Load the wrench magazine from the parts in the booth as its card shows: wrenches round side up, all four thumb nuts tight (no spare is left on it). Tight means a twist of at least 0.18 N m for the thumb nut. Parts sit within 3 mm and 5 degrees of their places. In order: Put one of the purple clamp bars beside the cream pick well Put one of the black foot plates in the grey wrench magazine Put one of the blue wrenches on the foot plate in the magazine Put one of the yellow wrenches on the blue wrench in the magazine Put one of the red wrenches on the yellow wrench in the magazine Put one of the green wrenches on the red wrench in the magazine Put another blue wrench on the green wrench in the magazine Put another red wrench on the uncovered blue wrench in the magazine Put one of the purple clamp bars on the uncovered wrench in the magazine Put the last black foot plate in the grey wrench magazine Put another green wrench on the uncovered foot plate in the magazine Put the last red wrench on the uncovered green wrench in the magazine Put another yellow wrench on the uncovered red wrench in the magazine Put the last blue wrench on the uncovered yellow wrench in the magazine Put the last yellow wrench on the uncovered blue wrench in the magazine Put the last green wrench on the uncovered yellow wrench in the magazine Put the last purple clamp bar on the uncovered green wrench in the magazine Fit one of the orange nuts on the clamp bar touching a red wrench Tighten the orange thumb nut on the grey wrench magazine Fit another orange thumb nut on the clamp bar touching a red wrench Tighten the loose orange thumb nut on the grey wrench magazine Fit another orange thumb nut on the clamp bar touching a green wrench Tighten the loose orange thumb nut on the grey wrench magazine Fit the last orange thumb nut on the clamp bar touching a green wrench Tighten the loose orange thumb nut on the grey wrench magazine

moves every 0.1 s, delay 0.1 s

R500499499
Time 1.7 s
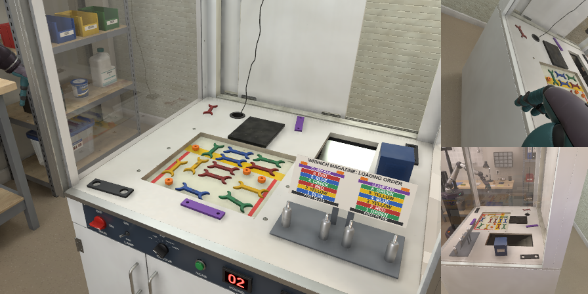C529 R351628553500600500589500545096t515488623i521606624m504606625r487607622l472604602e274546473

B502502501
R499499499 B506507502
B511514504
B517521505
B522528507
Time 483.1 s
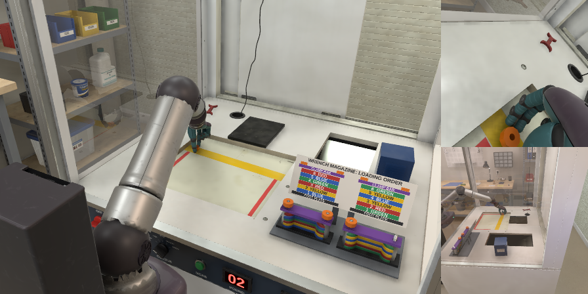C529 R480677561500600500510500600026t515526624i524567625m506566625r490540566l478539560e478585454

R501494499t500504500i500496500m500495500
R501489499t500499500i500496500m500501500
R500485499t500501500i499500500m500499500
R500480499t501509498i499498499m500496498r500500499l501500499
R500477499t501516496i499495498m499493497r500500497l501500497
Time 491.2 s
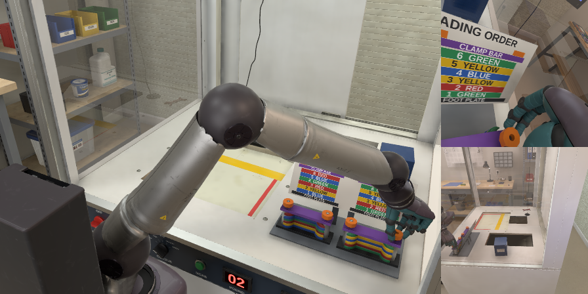C529 R604653417499600500596501528018t513528624i525561625m506561625r489543556l478542551e503561386

R499500500500550499500
R499500500500552500500
R499500501499558500500
R500500501498565500500t505519495i498493498e503533570
R500500501498569499500
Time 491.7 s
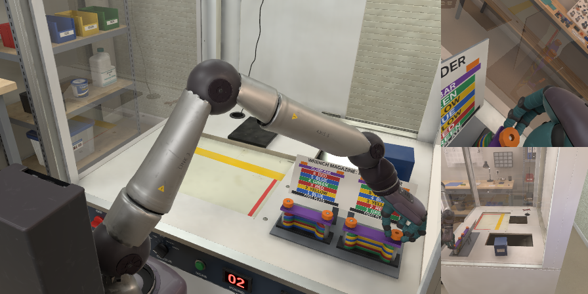C529 R604653417498600501586502449019t513528624i524562625m506561625r489543556l478542551e499566418

R500500501498570499500
R500500501498570499500
R500500501499563500500
R500501501499543500500t507519495
hold
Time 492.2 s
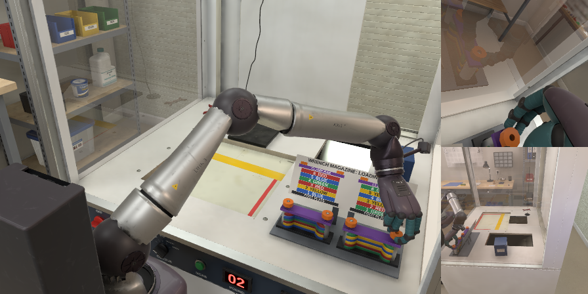C529 R604653417500600500514500401019t512529624i524562625m506562625r489543556l478542551e509584431

hold
hold
hold
R501500500501499500500t504512497i499494498m500494498
R501499500501494500500t501503500i500498500m500499500
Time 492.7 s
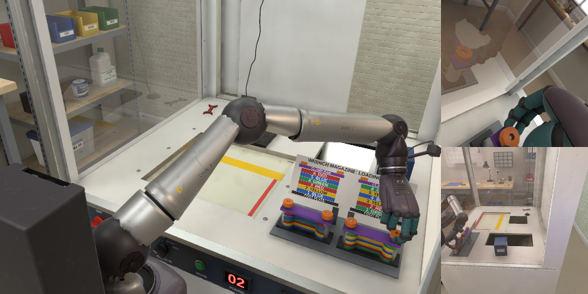C529 R604653417500600500503500400019t514529624i524563625m506562625r489543556l478542551e514589431

R501499500501475500500t500498500i500501500m500502500
R501500500500454500500t500497500i500504500m500504500
R500500499500438500500t501495500i500506500m500507500r500499501l500500501
R498499499500432499500m500506500r500498504l500499503
R497499500500430499500m500504500r500499503l501497504e474450452
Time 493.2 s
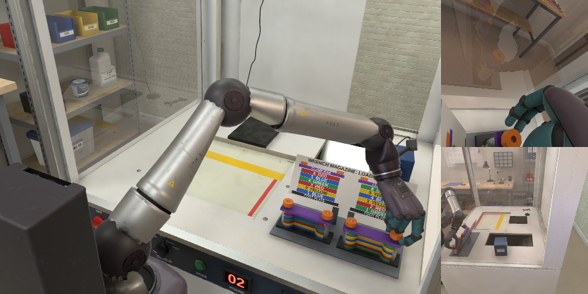C529 R605653417499600500563501422031t514524625i524569625m506569626r489542557l478541552e502573427

R498499500500431499500t501500500m500501500r500499506l500498505
R499499501500436499500i499500500l500499503
R499498500501443499500t500501500l500500502
R499498500501447499500r500500502l501500502
R500497499501449499500r500500502
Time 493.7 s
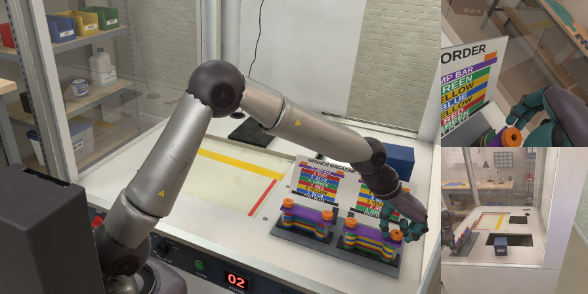C529 R604654417498600499600502496032t515524625i523569626m506571626r490541563l478539557e499562405

R500496499501450498500l501500502
R500497499502447499500r500500502l500500502
R500496499502441500500
R501496498502445499500r500499501
R501495497503464499500
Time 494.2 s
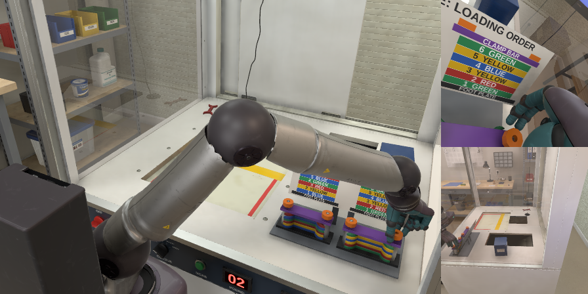C529 R604654418499600498572502569031t515524625i523569626m506570626r490541566l478539560e508566373

hold
R499498499502495500500
hold
R499500499
R499499499500500500500t500506500i500495500m500494500
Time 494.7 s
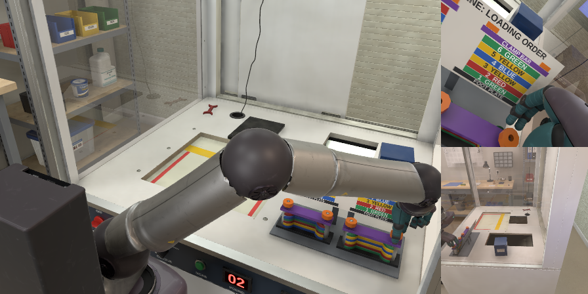C529 R605653417500600500555500583031t515524625i523569626m506570626r490540566l478539560e514573363

R498499499
R497498499500502500500t500506500i500494500m500494500
Rt501509498i500497499m500497499r500500499l501500499
R498498500500505500500t502517494i499494497m500494496r500500497l501500497
R499499501499522500500t502514495m500496497
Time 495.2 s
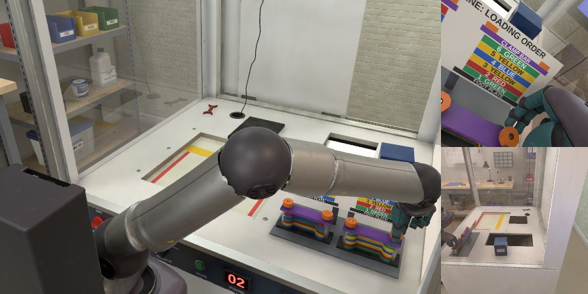C529 R604653417500600500557500582021t514529625i524565625m506564625r490540565l479539559e513573363

R499499502499542500500t502516495i499491497m500493497r500500497l501500497
R498499502499553500500t503524492i499487497m499489497r500500497l501500497
R499498501500554499500t506536485i498482495m499484494
R499498500500552499500t507536484i497483494m499484493r500500497l500500498
R499498500500551499500t508532487i497485495m499486494r500501497l500500498
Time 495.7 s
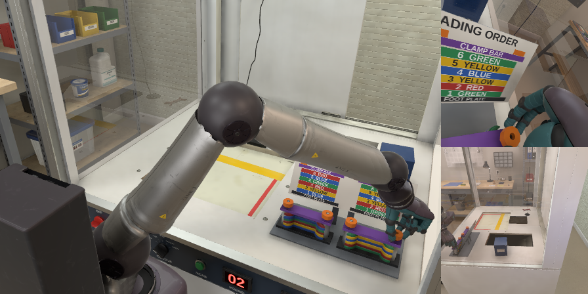C529 R604653417499600500594501534017t512530624i524562625m506562625r490540561l479539555e505562381

R499498501500550499500t508526491i498488496m499490496l500501498
R499498501499552499500t507520494i499491497m500493497r500501498l500501498
R499498500499558499500t506515496i499493498m501495498r500501498e494521572
R500498501498564499500t505511497i498495498m501497499l500501499
R500498501498568499500t504508498i499496499m500498500r500501499
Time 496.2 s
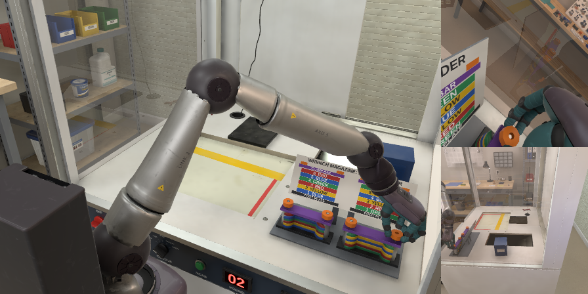C529 R604653417499600502590502457019t514529624i524563625m506563625r490541557l479540552e498563413

R500498501498570499500i499496499r500502499l500501500
R500498500498570499500t504512497i499495499m500497499
R500499500499563500500t504514496i499494498m500496498
R499499500499542500500t505514497
Rl500501499
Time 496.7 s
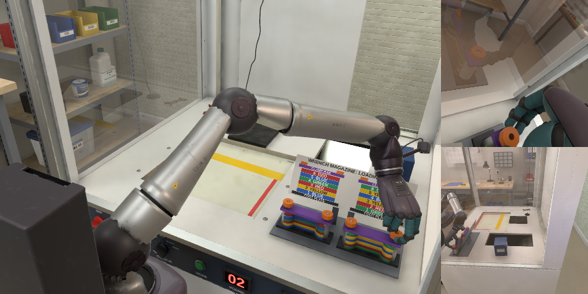C529 R604653417500600500509500400020t514529624i524563625m506563625r490543556l478541552e512587431

Rt505516496i499493498m500495498
Ri499492498m500494498
R500499499t504514496
Rt504512497i499493498m500495498
Rt502506499i499497499m500498499
R501499499500498500500t500499500i500501500m500501500
R501499498500482500500t500498500i500503500m500503500
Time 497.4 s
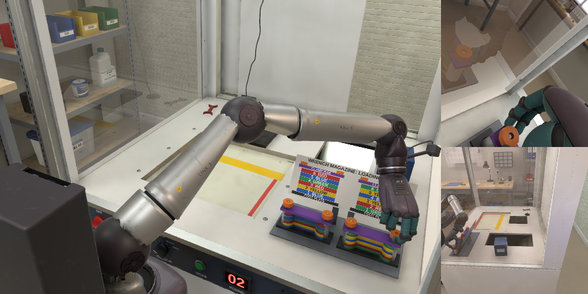C529 R604653417500600500503500400020t515529625i524564625m507563625r490543556l478542551e513588431

R501499498500460500500t500496500i500505500m500505500
R499499499500442500500t501495500m500506500r500499502l500499501
R498499499500433500500m500504500r500498506l501497503e462446472
R498499500500430500500t501498499r500499504l501498506
R498500500500430499500t500500499r500497504l501499504
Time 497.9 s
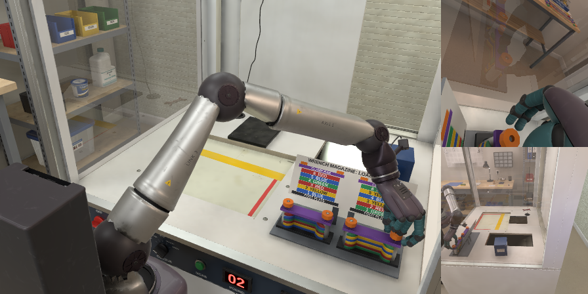C529 R604653417499600500566501425032t515523625i524570625m507570625r490542560l478540553e502574428

R498499501500434499500t500501500r500498504l500500502
R499498501500441498500l500500502
R499497500501446498500
R500498500501450499500r500500502
R500497499501451499500r500501501l500500502
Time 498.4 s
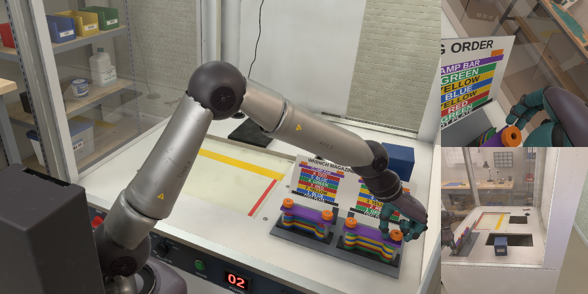C529 R604654417499600499599501514032t515524625i524570625m507570625r490539565l478540558e501560394

R500497499501450499500r500501501
R500497499501444500500
R500496499502441500500e534540428
R500496498503456499500
R500496497503476499500
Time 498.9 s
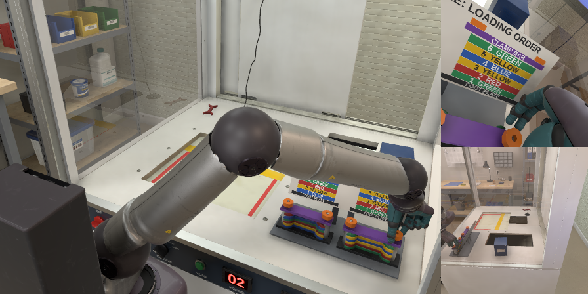C529 R604654418499600498565502576032t515524625i524570625m507570625r490540566l478540559e510568370

hold
hold
hold
hold
hold
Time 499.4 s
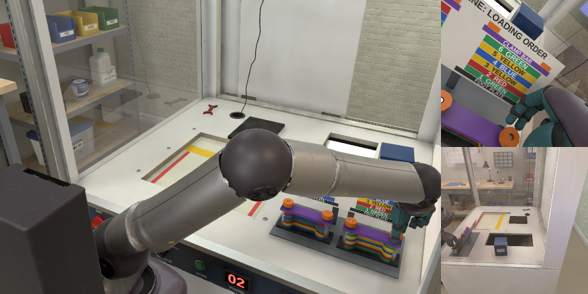C529 R604653417500600500555500584032t515524625i524570625m507570625r490540566l478540559e513573363

R499499500500501500500t500506500i500495500m500495500
R499499500500502500500
R498499500500502500500t500505500i500495500m500495500
R498499500500506500500t500504499i500499500m500499500
R499499501500524500500t501515496i499494498m499495498r500500498l501500499
R499500501499544500500t503523492i498490497m499491496r500500497l501500497
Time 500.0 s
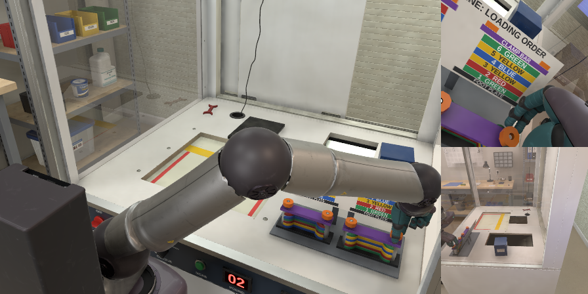C529 R604653417500600500558500582022t515528625i524565626m507565625r490540566l478540559e513573363

R499499501500553500500t504524492i498489497m499491496
R499499501500553499500t505526490i498488496m500491496r500500497l501500498
R500499500500550499500t506528489i498487496m500490496r500500497l500500498
R500498501500549499500t506527489l500500498
R500498501499550499500t506526490r500500497l500500498
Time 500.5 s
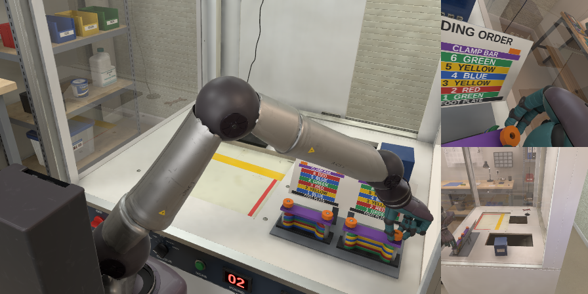C529 R604653417498600500596501527018t513531624i523564625m506563624r490540561l479540556e503561387

R500498501499552499500t505524491i498488496m500492497l500501498
R501498500499558499500t505522492i499489496r500501497l500501498
R501498500499564499500t505520493i499490496m500493497l500501498
R501498500498568499500t505519494i499491497m500494498l500501498
R501498500498570499500m500495498r499501499e527551545
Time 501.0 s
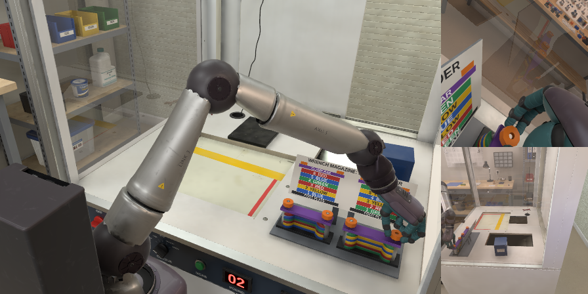C529 R604653417499600502586502448018t513530624i524563625m506563624r491541558l479541552e498566419

R501498500498570499500t505521493m500494498
R501498500498563500500t506521493r499501499
R500498500499542500500
hold
R500498499500507500500
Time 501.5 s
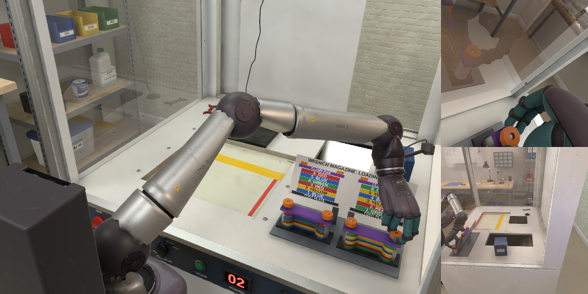C529 R604653417500600500509500400019t512530624i524563625m506564624r490542556l478542551e512587431

hold
hold
R501498498500499500500t506519494i498491497r500501500
R501498498500494500500t503509498i499496499m500497499
R501498498500475500500t500499500i500501500m500501500r500499500
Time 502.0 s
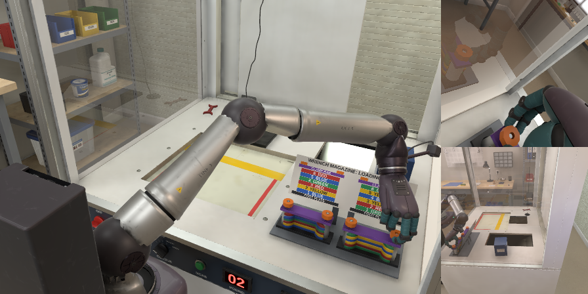C529 R604653417500600500503500400019t513530624i524564625m506564624r490542556l478542551e513589431

R501498498500454499500t500498500i500503500m500503500r500499500
R500498499500438499500t500497500i501505500m500505500
R498499499500432500500i500503500
R498500499500430500500i500501500m500502500
R498500499500431500500
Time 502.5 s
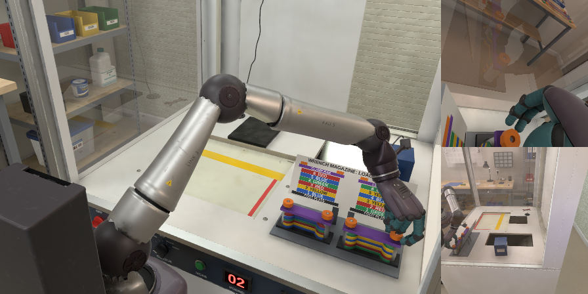C529 R605653417499600500563501422028t514525624i524568625m506568625r490541556l478542551e501573427

R498499500500437499500
R499498500501444498500
R499498500501449498500t500499500r500500501l500499501
R500498500501451499500t501499500i500501500r500499502l501498503
R500497500501451499500m500501501r500499506l501498505e520507420
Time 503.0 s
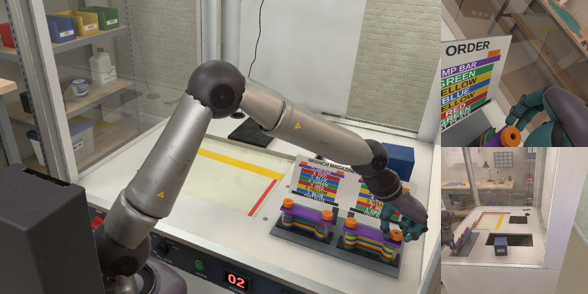C529 R604654417498600499600502502028t513525624i524568625m506569625r490541557l478541551e500561400

R500497499501449499500t501499500i500502501l500500504
R500496499502443499500t501499500l500500503
R500496498502443499500r500500502
R501496497503460499500r500500502l500500502
Rr500500502
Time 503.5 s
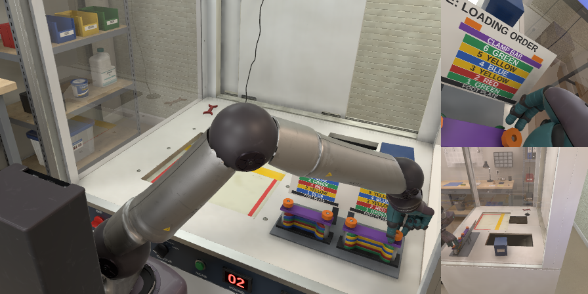C529 R604654418500600498569502572031t515524624i524570626m506570626r490540563l478540557e510569369

R499498499502493500500r500500502l500500502
Rr500500502
hold
Rt500502500i500496500m500497500l501499501
R498499500500501500500t500505500i500493500m500495500
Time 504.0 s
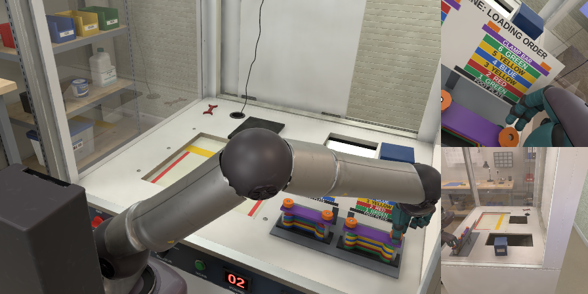C529 R604653417500600500555500584031t515524624i524570626m506570626r490540566l478540559e513573363

R498499500500502500500m500495500
R497499500500503500500t500504500m500496500
R498499500500503500500t501506499i499496499m500497499r500500499l500500499
R498499501499518500500t503518494i498490496m500492496r500500497l500500498
R498500501499538501500t504527490i498486495m500488494l501500497
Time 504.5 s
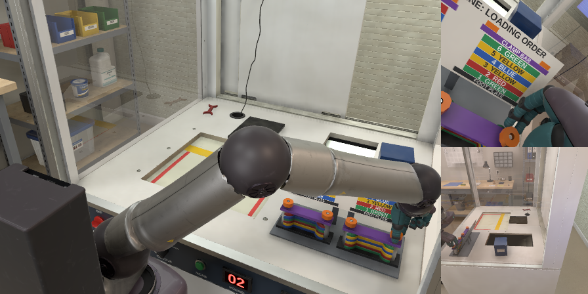C529 R604653417500600500557500582022t514527624i524564626m506564626r490540566l479539560e513572364

R498500501499551500500t503524491i498488495m500490495r500500497
R499499500500553499500t504526491i498486496m500488496r500500497l501501497
R499499500500551499500t506525491m499488495r500500497
R499499499500550499500t507524492i497488497r500500497l500500498
R499499499500550499500t507521493i497490496m499490496r500500497l500500498
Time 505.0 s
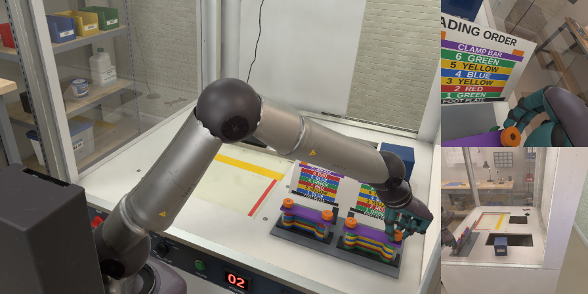C529 R604654417499600500597501524018t512530623i525561625m506563624r490540561l479540555e501560392

R500499499499550499500t507517495i498491497m500493498l500500498
R500499499499556500500t506514496i499492497m500494498r500501497l500501498e492520573
R500498499499562500500t505514496l500501498
R500498499498568499500t504513497i498493498m500495498
R500498500498569499500r500501499l500501499
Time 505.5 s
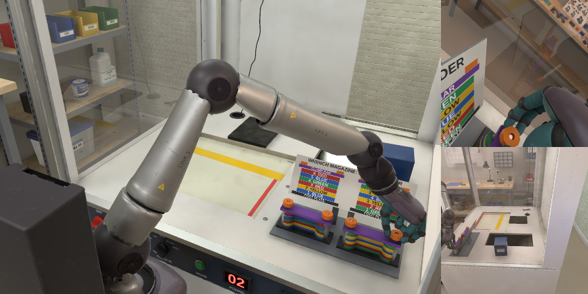C529 R604653417499600502589502454019t514529624i525562625m506562625r490541557l479540552e498565417

R500499500498570499500m500496499
R499499500499567500500i499494498r499502499l500501499
R499499500499549501500t504513497m500497499
R499499500499526501500t504512497i499495499
Rt505511497
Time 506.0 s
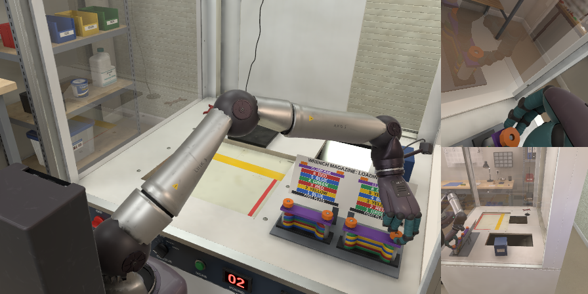C529 R604653417501600501512500401019t514528624i524562625m505563625r490543556l478542551e511587432

Rt505510497
R499499499500501500500t504509498
Rm501497499
Rt503510498
Rt502506499i499497499m500498499
R500499499500499500500t500501500i500499500m499500500
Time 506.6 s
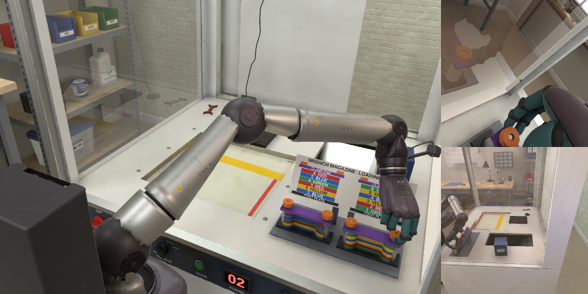C529 R604653417500600500503500400020t514528624i524562626m506563625r490543556l478542551e513589431

R500499499500488500500t500498500i500502500m499502500
R500499499500466500500t500496500i500504500m500504500
R499499500500446500500t501496500i500508500m500506500r500499502l500499501
R498499500500435500500t501496500i500506500m501505500r500499504l500499503e460445477
R498499500500431500500t501499500l501498506
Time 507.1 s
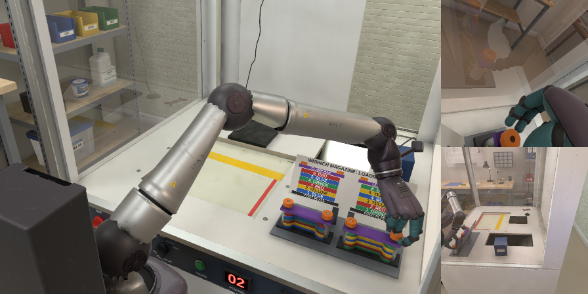C529 R605653417500600500544500410030t514523625i524569626m505568625r490542557l478541551e506581431

R498500500500430500500t501501500r500499506l501500504
R498500500500433499500l500500502
R498499501501440499500t500501500r500501503l500500502
R499498501501446498500r500500502
R500497500501450499500r500500502
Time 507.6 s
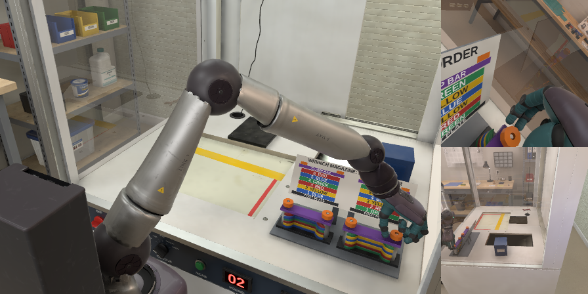C529 R604654417498600500599502486032t515523625i524570626m506570625r490542563l478540557e498563409

R500497499501451499500r500499502l500500502
R500497499501451499500
R500497499502447499500l501500501
R500496499502440499500
R500496498502449499500i500499500l501499501
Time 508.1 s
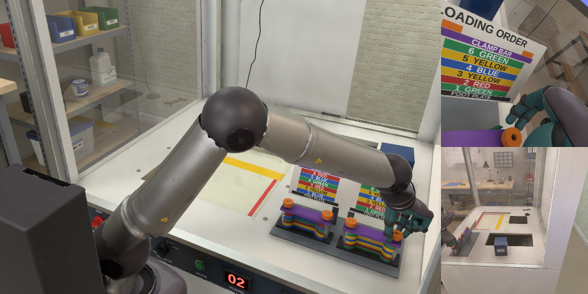C529 R604654417499600498582502558032t515524624i524570626m506570625r490541566l478540559e506564378

R500496497503468499500
hold
hold
R499499500
hold
